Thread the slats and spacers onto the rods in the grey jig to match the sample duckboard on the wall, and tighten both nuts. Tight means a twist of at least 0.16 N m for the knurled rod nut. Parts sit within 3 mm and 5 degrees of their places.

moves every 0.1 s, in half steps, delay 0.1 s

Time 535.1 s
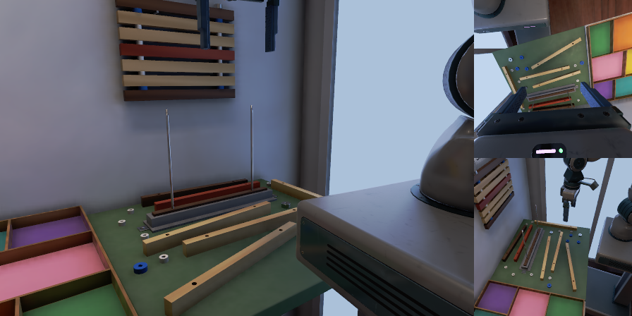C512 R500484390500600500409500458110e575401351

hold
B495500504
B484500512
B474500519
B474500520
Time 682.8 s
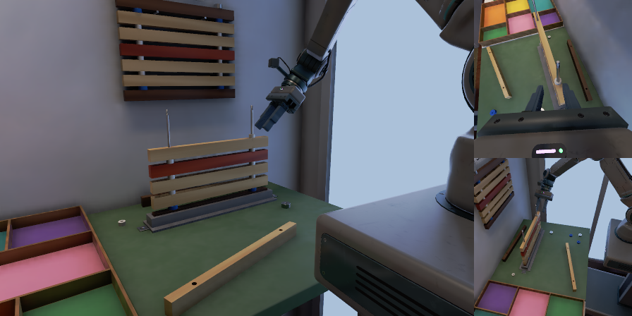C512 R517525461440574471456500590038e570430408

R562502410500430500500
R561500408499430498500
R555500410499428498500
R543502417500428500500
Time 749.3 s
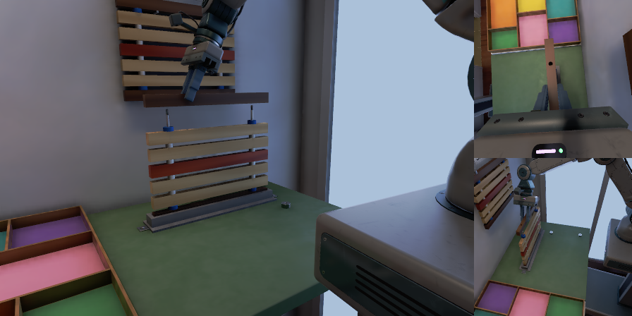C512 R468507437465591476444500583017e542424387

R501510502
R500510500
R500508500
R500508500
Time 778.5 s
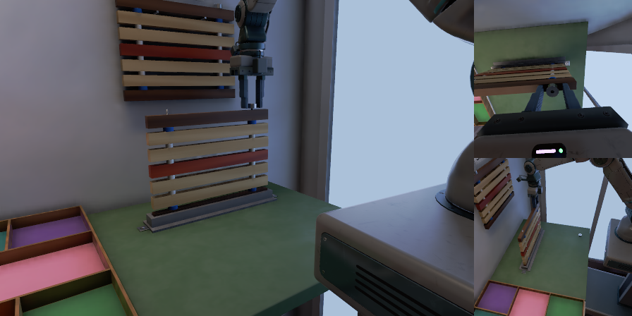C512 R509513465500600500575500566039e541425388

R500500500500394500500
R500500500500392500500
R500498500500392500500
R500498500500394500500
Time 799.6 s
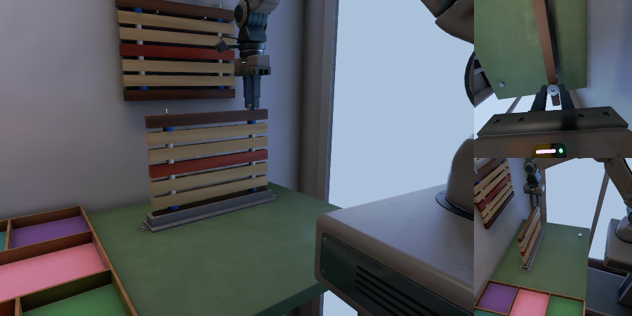C512 R509513465501600500452500588024e548424392

R499500498501534502500
hold
R498500501500502500500
R498500501
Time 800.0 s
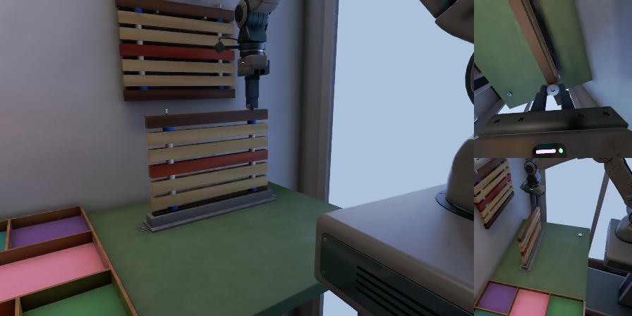C512 R509513465500600500471500596024e547424391

hold
hold
R500500500500500500514
hold
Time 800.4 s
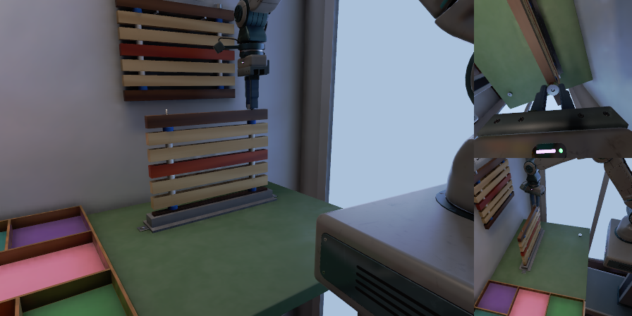C512 R508513465500600500471500596038e547424391

hold
hold
R500500500500486500500
R500500500500456500500
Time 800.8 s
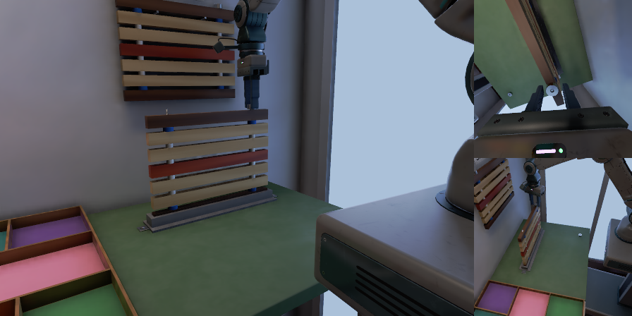C512 R508513465500600500470500595038e547424391

R501500502500432500500
R500500500501422502500
R500500500500420500500
R502498499500420500500
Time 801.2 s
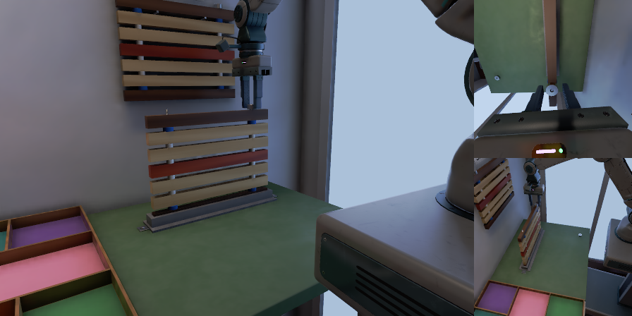C512 R508513465500600500422500563038e551424393

R500500500500432500500
R500500500500464500500
hold
hold
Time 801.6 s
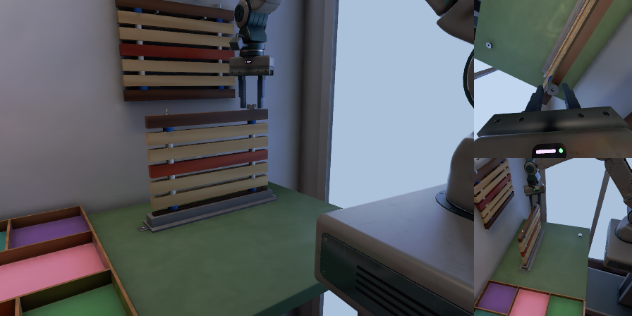C512 R508513465500600500407500536038e553424394

R500500500500500500500
hold
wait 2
R502500499500500500462
hold
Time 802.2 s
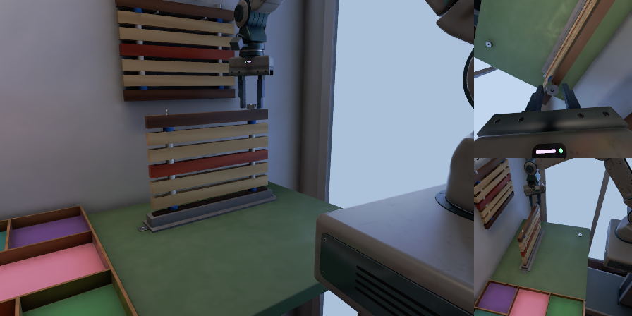C512 R508513465500600500407500536036e553424394

hold
hold
R500500500500510500500
R500498500500532500500
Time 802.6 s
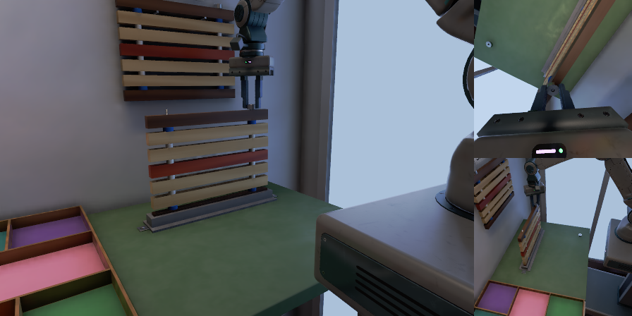C512 R508513465500600500408500539024e552424394

R500498500500542500500
R500498500500528500500
hold
hold
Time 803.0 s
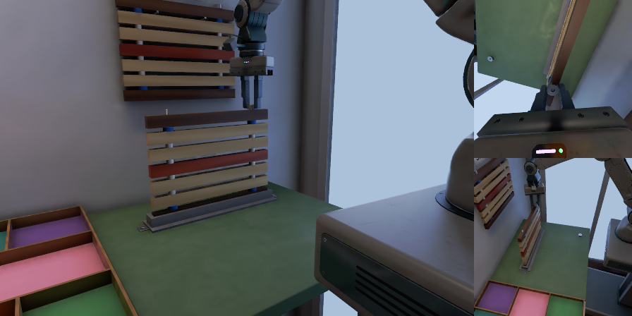C512 R508513465500600500417500556024e551424393

R500498500500524500500
R500500500500546500500
R500500500500534500500
hold
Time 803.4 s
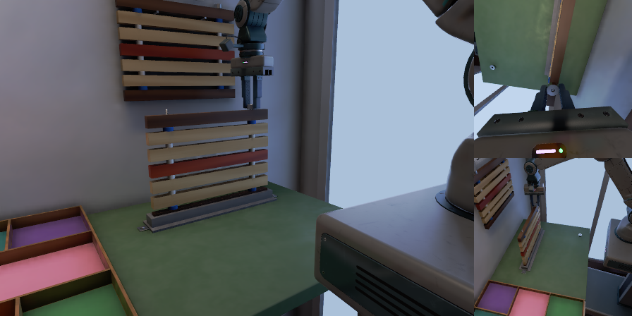C512 R508513465501600500431500573024e550424393

hold
R500500500500526500500
R500498500500546500500
R500498500500534500500
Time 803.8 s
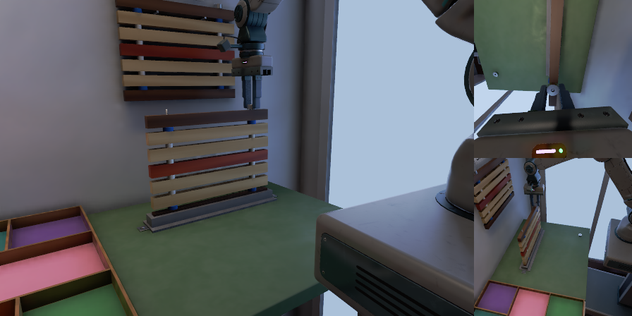C512 R508513465501600500442500581024e549424392

hold
R500498500501502502500
hold
hold
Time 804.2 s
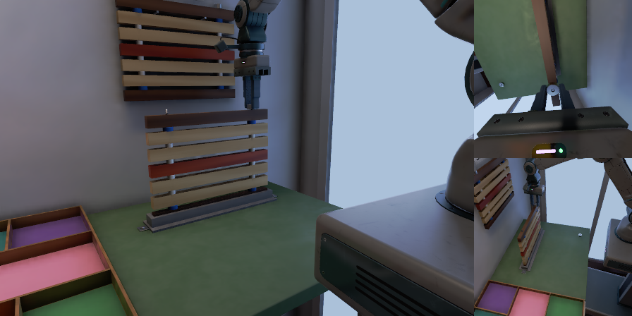C512 R508513465500600500450500587024e548424392

R500500500500524500500
R502500499500546500500
R502500499500534500500
R500500500500512500500
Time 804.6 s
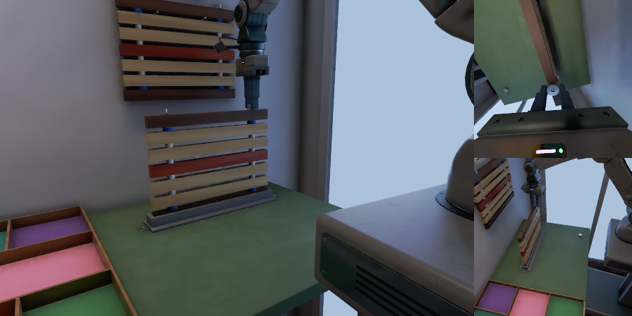C512 R509513465500600500469500595024e547424391

hold
hold
hold
R500500500500500500515
R500500500500500500514
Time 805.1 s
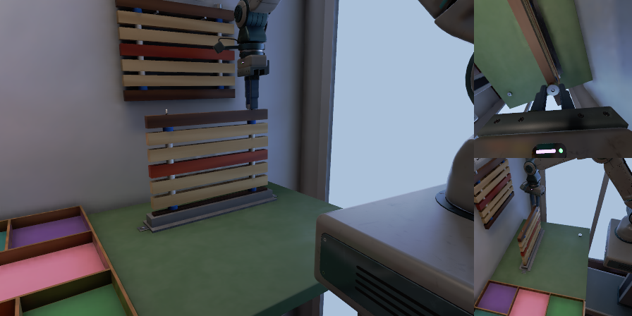C512 R509513465500600500471500596032e547424391

hold
hold
R502500499500488500500
R502500499500458500500
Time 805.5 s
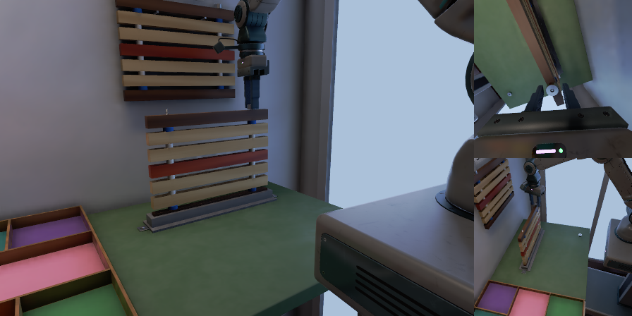C512 R509513465501600500468500595038e547424391

R500498500500430500500
R500498500500420500500
R500500500500420500500
R502502499500422500500
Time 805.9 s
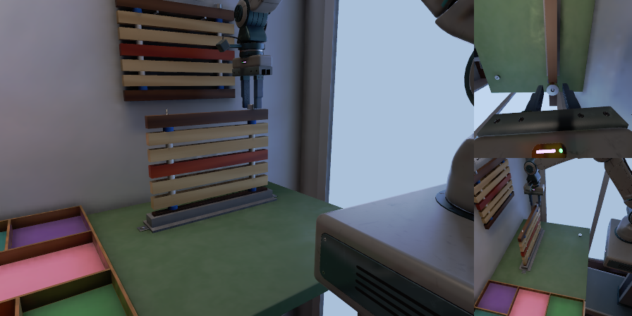C512 R508513464501600500427500569038e550424393

R502500499500434500500e522500513
R500500500500464500500
hold
hold
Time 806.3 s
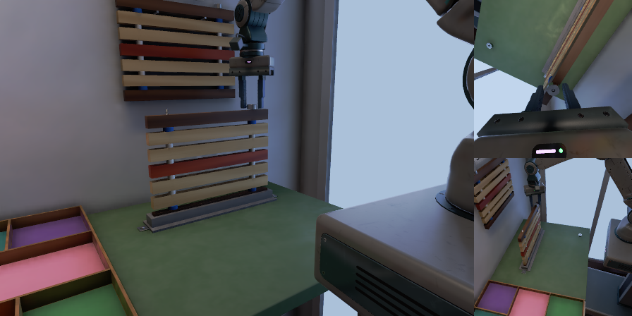C512 R509513464500600500407500536038e553424394

R500500500
hold
hold
hold
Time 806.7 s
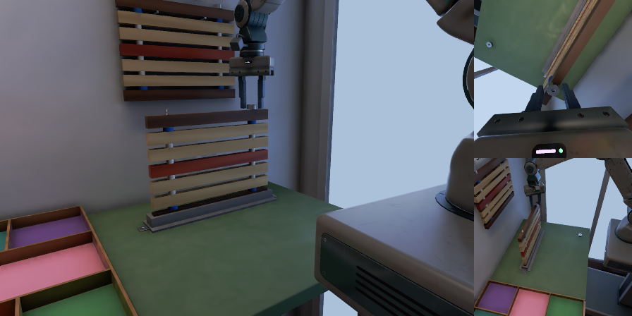C512 R509513464500600500407500537038e553424394

R500500500500500500462
hold
hold
hold
R500500500500508500500
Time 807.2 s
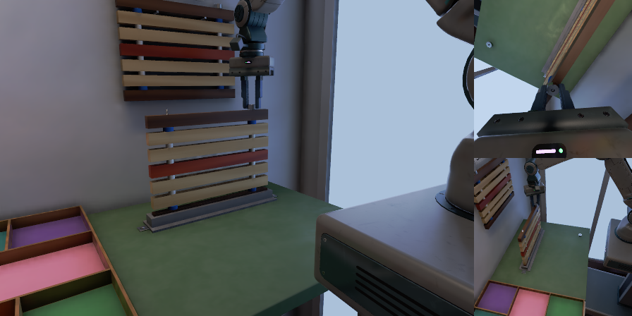C512 R508513464500600500407500537024e553424394

R500500500500532500500
R500500500500542500500
R500500500500526500500
hold
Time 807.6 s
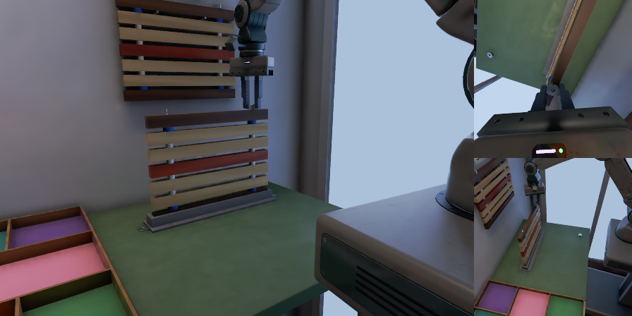C512 R508513465501600500416500555024e552424394

hold
R500498500500526500500
R499498498500548500500
R499498498500534500500
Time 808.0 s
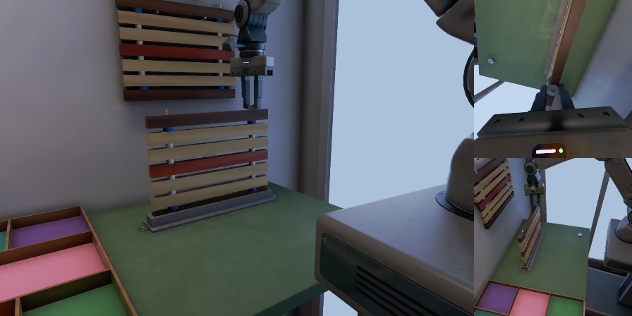C512 R509513465501600500425500566024e551424393

hold
hold
hold
hold
R500498500501526502500
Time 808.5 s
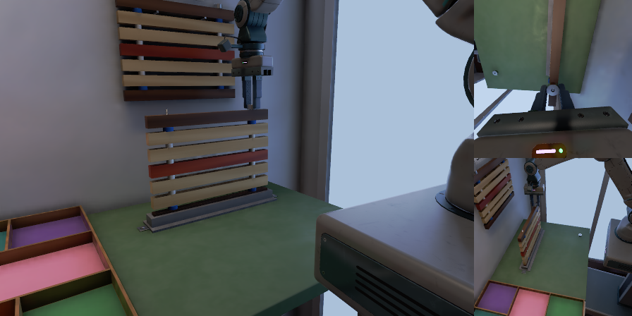C512 R509513464501600500432500573024e550424393

R500498500501546502500
R500498500500534500500
R500498500500512500500
hold
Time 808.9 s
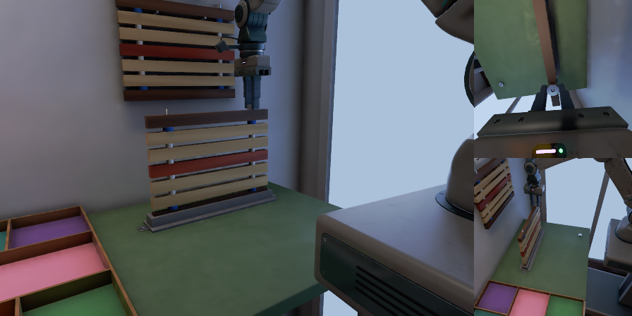C512 R509513465500600500450500587024e549424392

hold
R500498500500526500500
R500498500500546500500
R500498500500534500500
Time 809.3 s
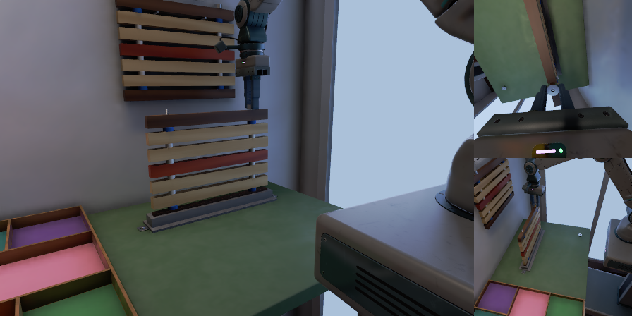C512 R509513465500600500466500594024e548424391

hold
hold
R500498500500500500515
hold
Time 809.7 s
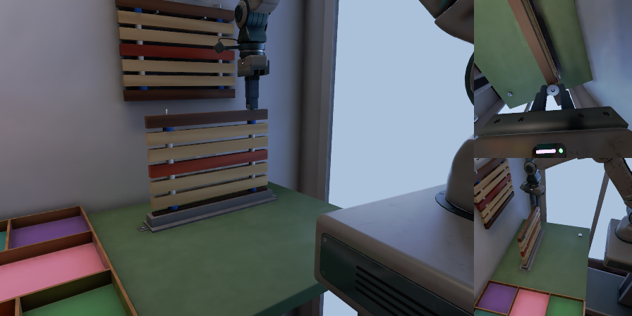C512 R508513465500600500471500596039e548424391

hold
hold
R500500500500494500500
R500500500500466500500
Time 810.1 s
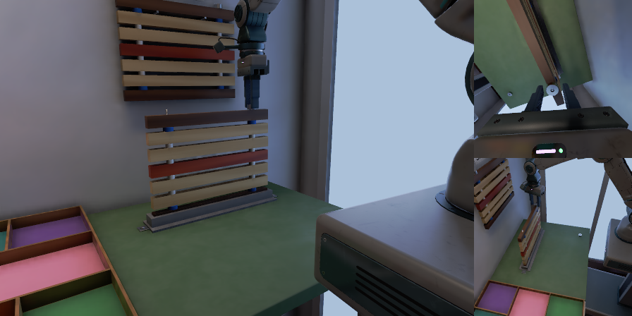C512 R508513465500600500469500595039e548424391

R502500499500438500500
R500500500500424500500
R500500500500420500500
R500502500500420500500
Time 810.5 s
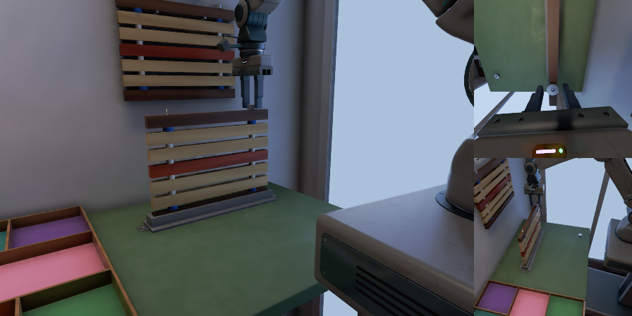C512 R508513464500600500425500567039e551424393

R500500500500426500500
R500500500500454500500
R500500500500484500500
hold
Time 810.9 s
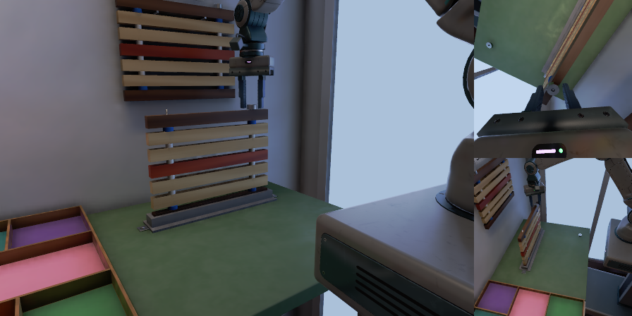C512 R508513464500600500407500536039e553424394

hold
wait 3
R500500500500500500462
hold
hold
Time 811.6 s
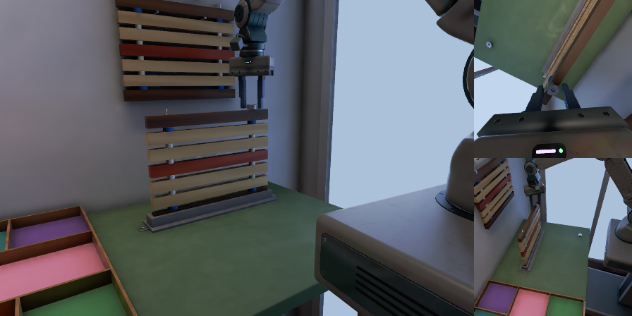C512 R508513465500600500407500536024e553424394

hold
R500500500500514500500
R500500500500538500500
R500498500500540500500
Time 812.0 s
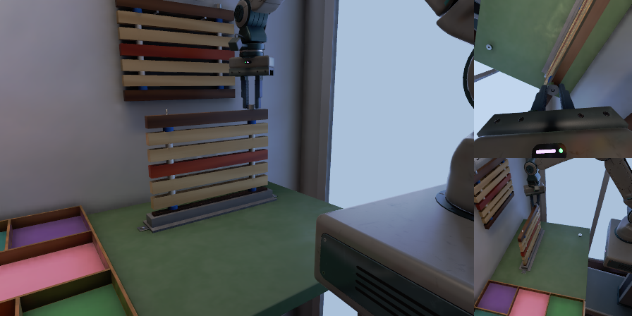C512 R508513465501600500412500548024e552424394

R500498500500522500500
hold
hold
R500500500500524500500
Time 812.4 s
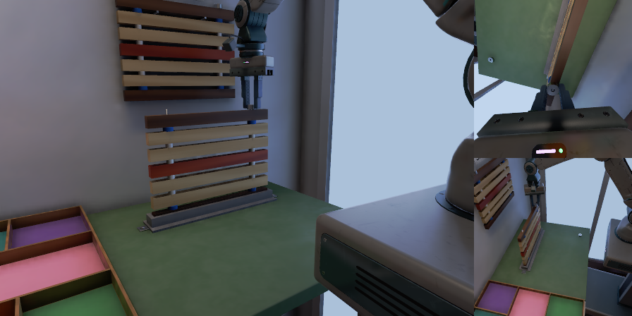C512 R508513465501600500417500557024e551424393

R501500497500546500500
R499500498500534500500
hold
hold
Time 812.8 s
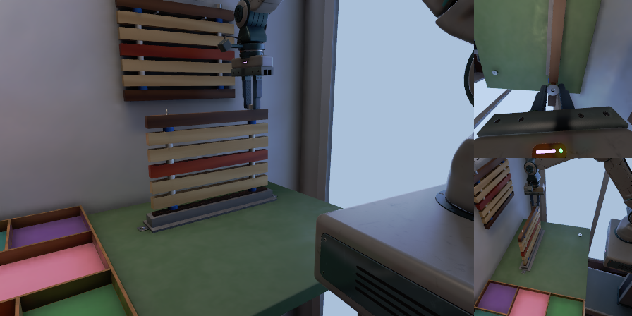C512 R509513465501600500432500573024e550424393

hold
hold
R500500500501500502515
hold
hold
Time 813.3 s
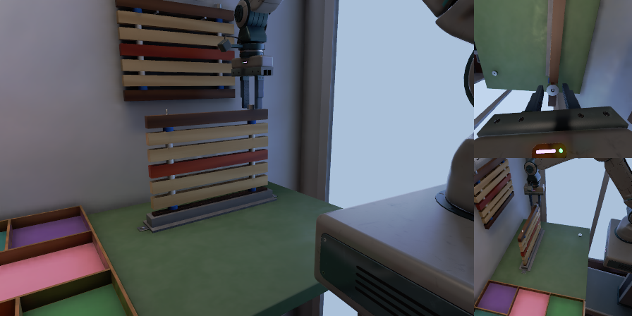C512 R508513464500600500432500573039e550424392

hold
R500500500500494500500
R500498500500454500500
R502498499499412498500
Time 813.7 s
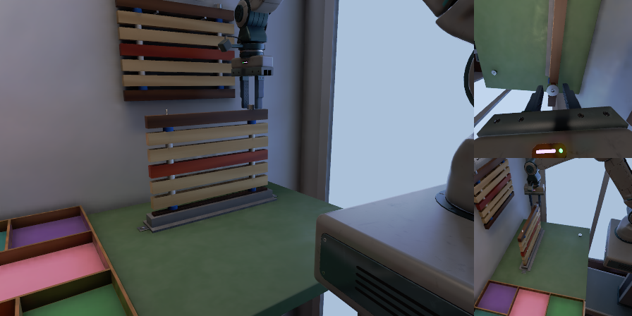C512 R508513464500600500422500563039e551424393

R503500501499394498500
R500500500500390500500
R500500500500390500500
R500500500500390500500
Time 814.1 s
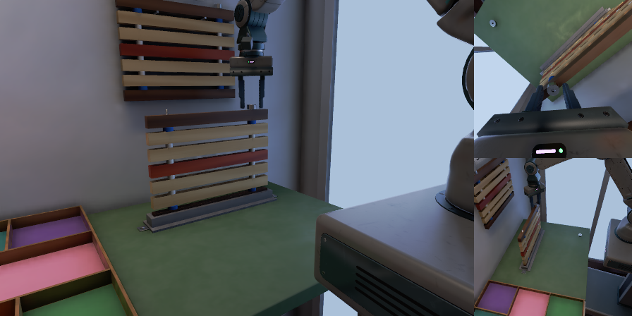C512 R508513464500600500401500486039e555424396

R498500501500390500500e527506520
R498500501500390500500
R500500500500390500500
R502500499500390500500
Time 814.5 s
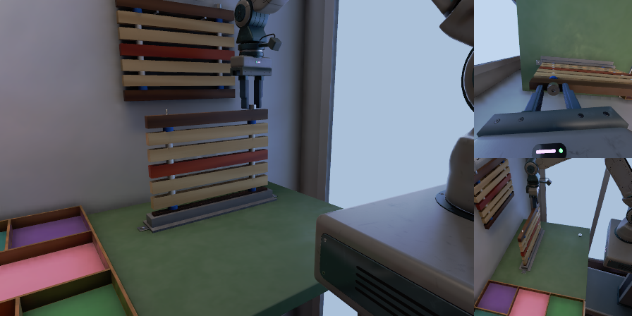C512 R508513464500600501444500417039e561425399

R502500499500390500500
R500500500500390500500
R500500500500390500500
R500498500500390500500
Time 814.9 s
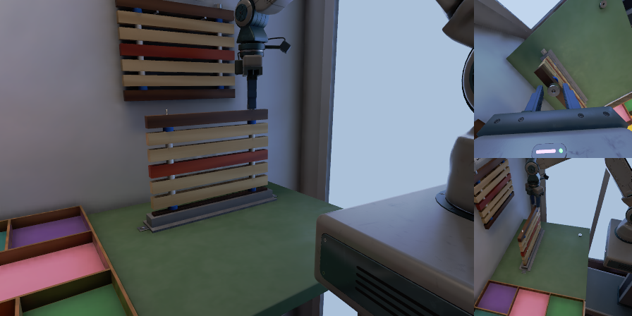C512 R509513464500600500523500403039e566427403

R500500500500390500500
R500500500500396500500
R500500500500436500500
R500500500500478500500
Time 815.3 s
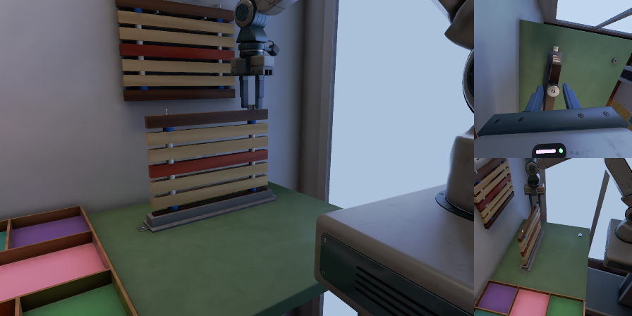C512 R509513464500600500580500440039e569429406

hold
R500500500
hold
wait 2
R500500500500500500462
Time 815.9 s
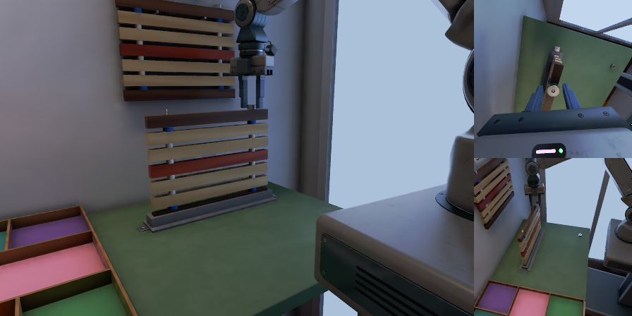C512 R509513464500600500581500441039e569429406

hold
hold
hold
R500500500500520500500
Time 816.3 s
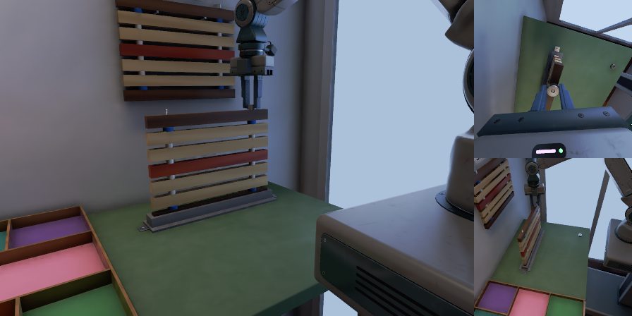C512 R509513464500600500581500441024e569429406

R500500500500556500500
R500500500500582500500e487492490
R500500500500590500500
R500500500500570500500
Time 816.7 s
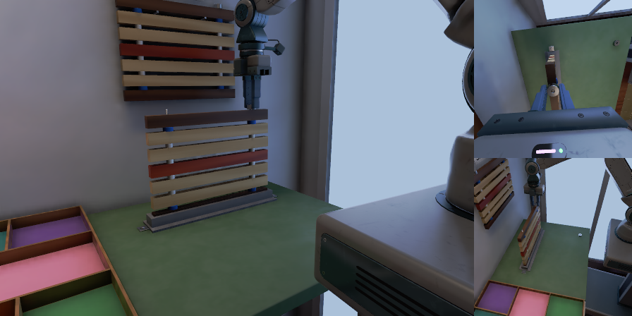C512 R509513464500600500539500408024e567427404

R500500500500532500500
R500500500500508500500
hold
hold
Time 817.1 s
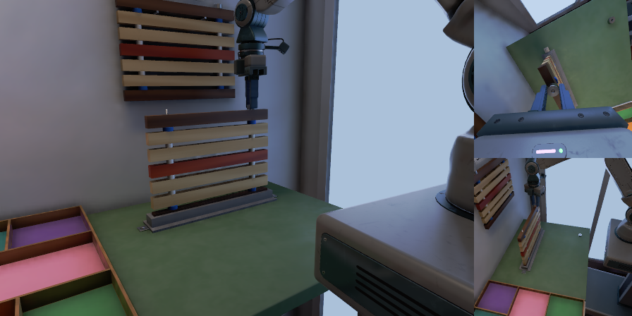C512 R509513464500600500525500403024e566427403

R500500500500536500500
R500500500500574500500
R500500500500590500500
R501500502500584500500
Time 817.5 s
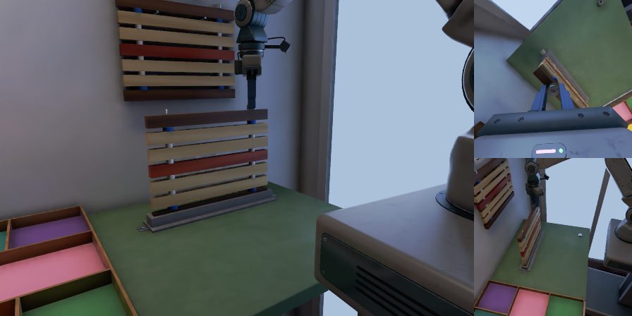C512 R509513464500600500481500402024e563426401

R501500502500552500500
R503500501500518500500
hold
hold
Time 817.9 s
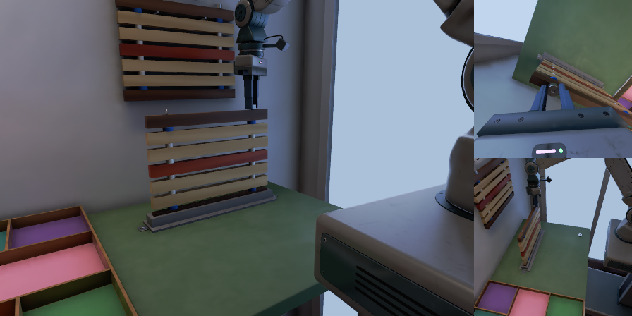C512 R508513464500600500459500409024e562425400

R501500502500538500500
R501500502500576500500
R500500500500588500500
R500500500500582500500
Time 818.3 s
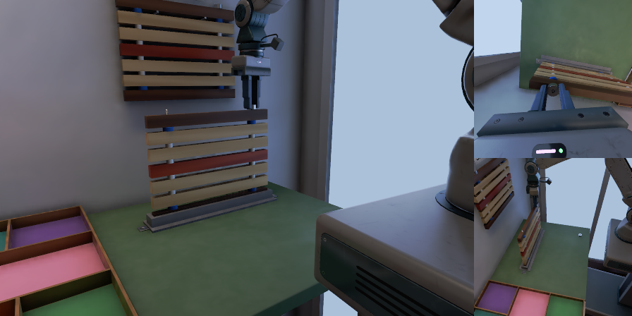C512 R508513464500600500424500435024e559425398

R501500502500552500500
R501500502500520500500
hold
hold
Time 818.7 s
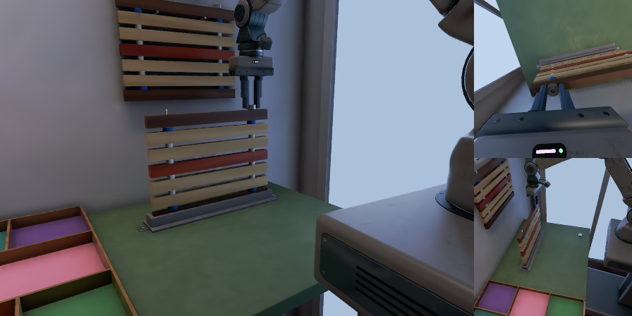C512 R508513464500600500410500455024e557424397

R503500501500536500500
R503500501500574500500
R503500501500590500500
R503498501500584500500
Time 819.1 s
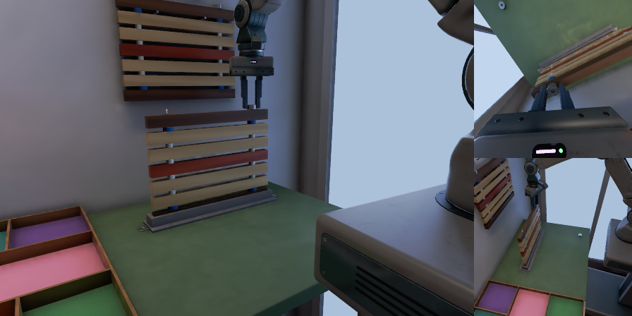C512 R508513464500600500400500498024e555424395

R501498502500552500500
R500498500500520500500
hold
hold
